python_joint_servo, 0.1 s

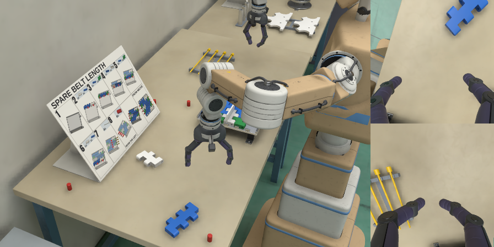R joints 121 30 -129 89 -68 26 -25, 441 -307 1002, 0 0 -100, -98 18 0, 24, tips 0 -21 146, 0 20 146. L joints 131 69 -133 118 -78 10 -14, 308 438 968, 1 -1 -100, 85 52 0, 108, tips 0 62 146, 0 -62 146. Torso joints 526. Base. Camera -63 1286 1830, 37 -70 -61, -88 -47 0
right.servo_j([2.118, 0.528, -2.254, 1.558, -1.179, 0.461, -0.429])
right.gripper.move(0.024)
right.move_thumb(0.000, -0.021, 0.146)
right.move_index(0.000, 0.020, 0.146)
left.servo_j([2.294, 1.202, -2.329, 2.054, -1.368, 0.172, -0.242])
left.gripper.move(0.108)
left.move_thumb(0.000, 0.062, 0.146)
left.move_index(0.000, -0.062, 0.146)
torso.move(0.526)
base.move(0.000, 0.000, 0.000)

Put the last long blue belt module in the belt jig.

left.servo_j([2.298, 1.243, -2.336, 1.969, -1.406, 0.164, -0.190])
left.move_thumb(0.000, 0.063, 0.146)
